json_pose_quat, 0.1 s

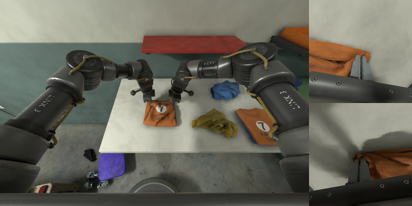R 638 -123 828, 19 9 -98, -98 1 -19, 3. L 642 34 826, 19 -8 -98, 98 -1 19, 3. Base. Head 0 49. Camera 127 0 1392, 66 0 -75, 0 -100 0
{"right": {"position": [0.638, -0.123, 0.828], "rotation": [0.099, -0.701, 0.705, -0.038], "gripper": 0.003}, "left": {"position": [0.642, 0.034, 0.826], "rotation": [0.097, 0.709, 0.698, 0.041], "gripper": 0.003}, "base": [0.000, 0.000, 0.000], "head": [-0.002, 0.850]}

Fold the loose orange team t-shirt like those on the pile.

{"right": {"position": [0.664, -0.120, 0.827], "rotation": [0.124, -0.702, 0.698, -0.068], "gripper": 0.000}, "left": {"position": [0.666, 0.037, 0.824], "rotation": [0.124, 0.703, 0.697, 0.069], "gripper": 0.000}}
